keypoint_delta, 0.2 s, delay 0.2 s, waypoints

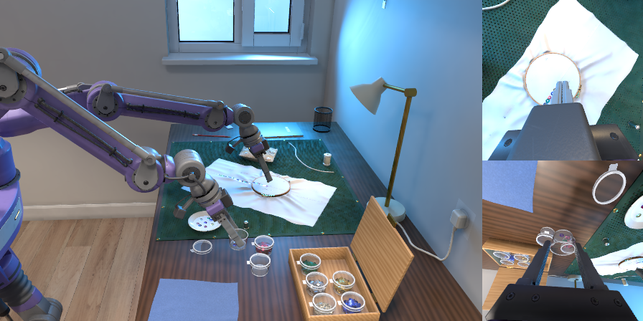R 0 665 871, 47 88 10, -22 0 98, 48. L 106 700 1239, 40 91 -6, 23 -17 -96, 0. Camera 753, 1 46 89, 100 -2 0

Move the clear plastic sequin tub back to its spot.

R608500542489500479519500473 L499499500502500496500501505
